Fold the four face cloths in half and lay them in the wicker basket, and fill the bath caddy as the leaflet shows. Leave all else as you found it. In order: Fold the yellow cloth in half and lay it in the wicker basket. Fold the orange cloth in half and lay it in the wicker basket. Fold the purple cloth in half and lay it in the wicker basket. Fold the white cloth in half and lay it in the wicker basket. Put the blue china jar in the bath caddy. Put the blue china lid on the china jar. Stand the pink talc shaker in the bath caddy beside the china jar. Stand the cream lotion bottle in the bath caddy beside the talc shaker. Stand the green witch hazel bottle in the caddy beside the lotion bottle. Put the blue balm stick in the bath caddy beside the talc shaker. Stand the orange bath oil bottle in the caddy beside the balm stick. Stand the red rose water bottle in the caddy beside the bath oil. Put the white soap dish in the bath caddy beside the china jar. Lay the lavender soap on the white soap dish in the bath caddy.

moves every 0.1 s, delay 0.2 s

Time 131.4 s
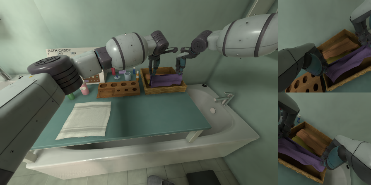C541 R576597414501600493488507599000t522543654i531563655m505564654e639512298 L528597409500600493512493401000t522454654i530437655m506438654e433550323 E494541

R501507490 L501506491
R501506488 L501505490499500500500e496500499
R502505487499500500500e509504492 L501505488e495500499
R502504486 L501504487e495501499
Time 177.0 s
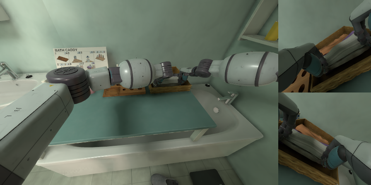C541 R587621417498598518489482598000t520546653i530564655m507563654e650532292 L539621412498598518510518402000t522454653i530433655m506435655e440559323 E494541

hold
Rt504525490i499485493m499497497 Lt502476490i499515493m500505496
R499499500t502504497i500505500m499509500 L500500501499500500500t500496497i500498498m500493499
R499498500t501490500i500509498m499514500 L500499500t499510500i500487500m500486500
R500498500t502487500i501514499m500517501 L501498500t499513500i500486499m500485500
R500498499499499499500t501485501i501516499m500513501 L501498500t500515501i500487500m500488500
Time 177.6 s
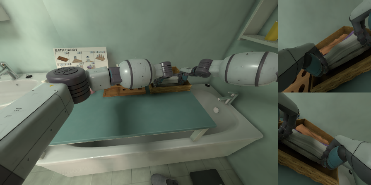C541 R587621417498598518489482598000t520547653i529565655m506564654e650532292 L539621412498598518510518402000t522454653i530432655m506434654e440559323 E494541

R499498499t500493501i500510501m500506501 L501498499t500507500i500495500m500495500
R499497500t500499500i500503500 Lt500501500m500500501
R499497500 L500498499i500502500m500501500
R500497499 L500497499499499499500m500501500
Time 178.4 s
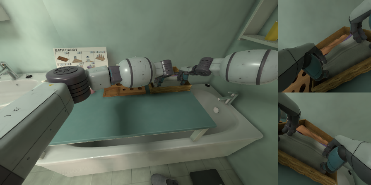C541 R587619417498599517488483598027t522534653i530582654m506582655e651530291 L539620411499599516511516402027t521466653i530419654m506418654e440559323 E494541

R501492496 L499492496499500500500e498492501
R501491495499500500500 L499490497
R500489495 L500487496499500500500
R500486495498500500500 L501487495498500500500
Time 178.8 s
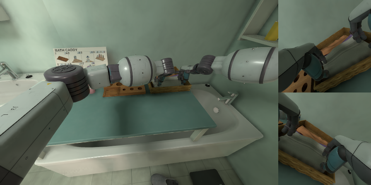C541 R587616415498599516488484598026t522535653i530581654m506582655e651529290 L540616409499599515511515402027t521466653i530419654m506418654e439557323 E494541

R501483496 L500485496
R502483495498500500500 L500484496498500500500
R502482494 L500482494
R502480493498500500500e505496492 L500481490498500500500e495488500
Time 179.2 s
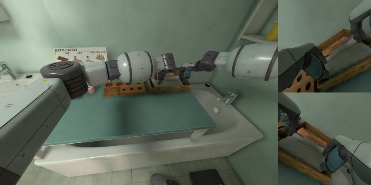C541 R587610413498599514488486598026t522535653i530581654m506582655e653526288 L540611407499599513511514402027t521466653i530419654m506418654e438554324 E494541

R503479489497500500500 L500480487498500500500e494485500
R504479484497500499500 L501479485497500500500
R504478480497500499500 L500478481497500500500
R504477477497500500500 L499477476496500500500
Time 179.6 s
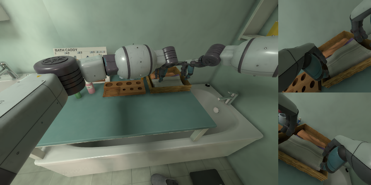C541 R588603410498599512489488599026t522535653i530581654m506582655e655524284 L539604404499599512511512401027t521466653i530419654m506418654e436549324 E494541

R506476472496500500500 L499476472496500500500
R507477470 L501477472497500500500e493487499
R505485480498500500500 L501485482498500500500e495489499
R502495492 L500494493
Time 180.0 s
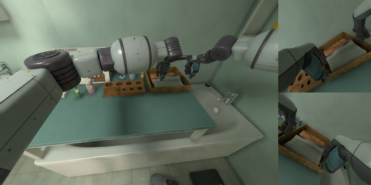C541 R590592399499600507488493599026t522535653i530581654m506582655e660522276 L539593394499600507511507401027t521466653i530419654m506418654e433545323 E494541

hold
hold
L500501501
hold
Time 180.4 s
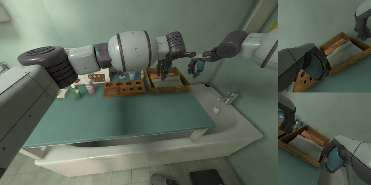C541 R592589394499600506488494599026t522535653i530581654m506582655e662522272 L540589389500600505511505401027t521466653i530419654m506418654e432542324 E494541

R501498499 L501499498
hold
R501500500 L501500500
hold
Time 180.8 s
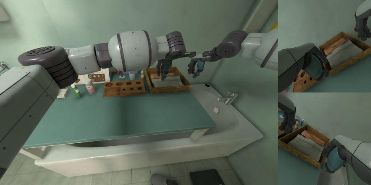C541 R592589394499600505488494599026t522535653i530581654m506582655e662522272 L540589389499600505511505401027t521466653i530419654m506418654e432542323 E494541

hold
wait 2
R502500500 B500502500
R504500499 B501504500
R506500499 B502506500
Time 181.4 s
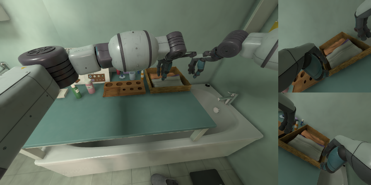C541 R592589394499600505488494599026t522535653i530581654m506582655e662522271 L540589389499600505511505401027t521466653i530419654m506418654e433542323 E494541

R507500499 B502507500
R509500499 B502509500
R512500498 B502511500
R513500498 B503512501
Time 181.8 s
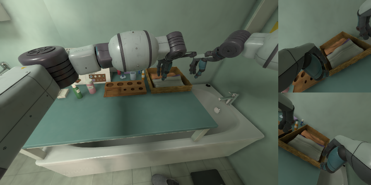C541 R594589393499600505488494599026t522535653i530581654m506582655e663523270 L540589389499600505511505401027t521466653i530419654m506418654e433542323 E494541

R513500498 B503513501
R515500498 B504514501
R516500498 B504515500
R516499498 B504516500
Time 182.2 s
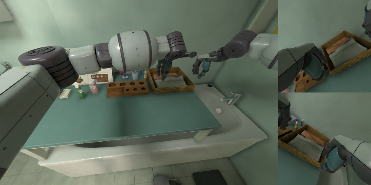C541 R599589393499600506488494599026t522535653i530581654m506582655e664524267 L540589389499600505511505401027t521466653i530419654m506418654e432542324 E494541

R517500497 B504516500
R517500497 B504516500
R517500498e504509493 B504516501
R517500498499501500500 B504516501
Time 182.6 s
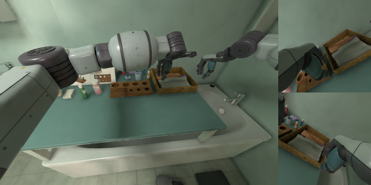C541 R607589392499600506488494599026t522535653i530581654m506582655e667526263 L540589389500600505511505401027t521466653i530419654m506418654e433542323 E494541

R516501497 B503515501
R514499498 B503514500
R514499497 B503513500
R513500498 B503512500
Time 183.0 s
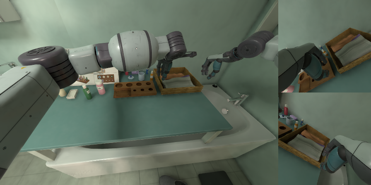C541 R614588390499600505489495599026t522535653i530581654m506582655e669529259 L540589389500600505511505401027t521466653i530419654m506418654e433542323 E494541

R511501499 B503510500
R509500499 B502509500
R508500499 B502507500
R506500499 B501505501
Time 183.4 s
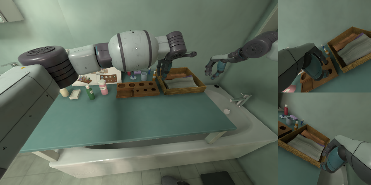C541 R618588390499600505489495599026t522535653i530581654m506582655e670530257 L540589389500600505511505401027t521466653i530419654m506418654e432542324 E494541

R504500499 B501503500
hold
R501501499
R501501498 B501501501
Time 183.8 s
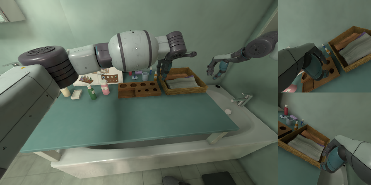C541 R621588389499600505489495599026t522535653i530581654m506582655e671531256 L540589389500600505511505401027t521466653i530419654m506418654e433542323 E494541

R502500497 B503502501
R503499497 B504504500
R503500496 B505504500
R505501495 B506505500
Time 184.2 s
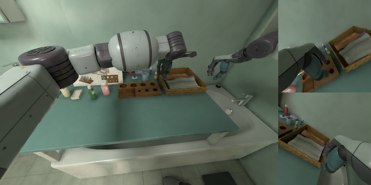C541 R622589389499600505489495599026t522535653i530581654m506582655e670531255 L540589389499600505511505401027t521466653i530419654m506418654e432542324 E494541

R506500494 B508505500
R508500493 B509506500
R508500492 B509507500
R508500491 B510508500
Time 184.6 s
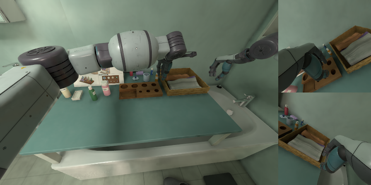C541 R624588387499600505489495599026t522535653i530581654m506582655e671533253 L540589389499600505511505401027t521466653i530419654m506418654e432542324 E494541

R508500490 B511508500
R509500490 B511509500
R510501490 B512509500
R511500489 B513509500
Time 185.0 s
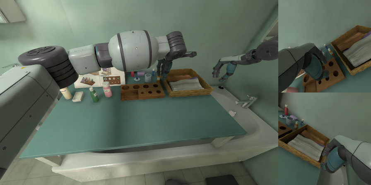C541 R628588383499600505489495599026t522535653i530581654m506582655e673535248 L540589389500600505511505401027t521466653i530419654m506418654e433542324 E494541

R511499488 B513510500
R512500488 B513510500
R511500488 B513510500
R511500488 B514510500
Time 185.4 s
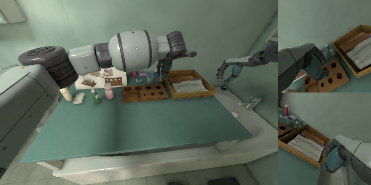C541 R632588379499600505489495599026t522535653i530581654m506582655e674539242 L540589389500600505511505401027t521466653i530419654m506418654e432542324 E494541

R512500488 B514511500
R512500488 B514510500
R511500489 B513510500
R511500488 B513510500
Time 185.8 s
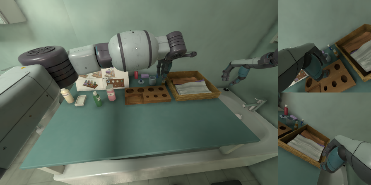C541 R637588373499600505489495599026t522535653i530581654m506582655e676543236 L540589389500600505511505401027t521466653i530419654m506418654e432542323 E494541

R511500488 B513510500
R510500489 B512509500
R510501491 B512509501
R510501490 B511508501
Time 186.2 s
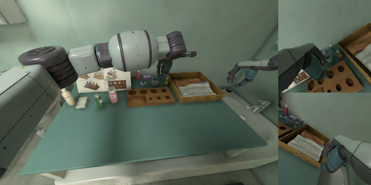C541 R642588368499600505489495599026t522535653i530581654m506582655e677548230 L540589389500600505511505401027t521466653i530419654m506418654e433542323 E494541

R509500491 B510507500
R507499492 B509507500
R507500492 B509507500
R506500493e500503493 B508506500
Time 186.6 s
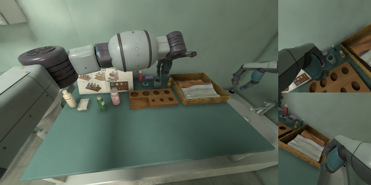C541 R646588364499600505489495599026t522535653i530581654m506582655e677551226 L540589389500600505511505401027t521466653i530419654m506418654e433542323 E494541

R505500495e500502494 B506505500
R505500495e500502496 B505504500
R505501495e500503496 B504503500
R503500497e500502498 B503502500
